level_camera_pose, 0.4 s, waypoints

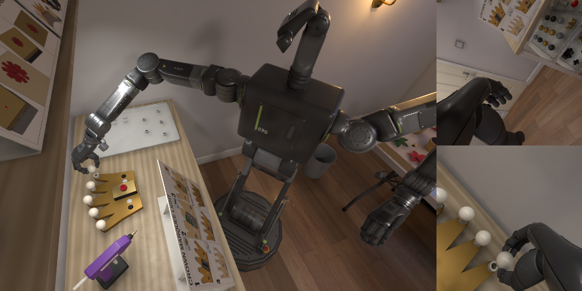R -510 808 548, 0 100 0, -81 0 -58, 27, tips 15 23 124, 24 65 125, 6 64 125, -10 42 56, -22 42 51. L 566 734 259, 4 89 -45, 94 11 32, 60, tips 15 -9 124, 21 -84 125, 4 -84 125, -12 -85 122, -27 -84 111. Base. Camera 896, 4 75 66, 100 -5 0
R373702387500600500419500442027t500500500i500500500m500500500r500500500l500500500 L642684315504589455594511532060t500500500i500500500m500500500r500500500l500500500 B500500500

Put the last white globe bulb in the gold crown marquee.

R372703388500600500419500442012t502519495i498489497m500493498 L641684315504589456594511532060r500499500l499497498
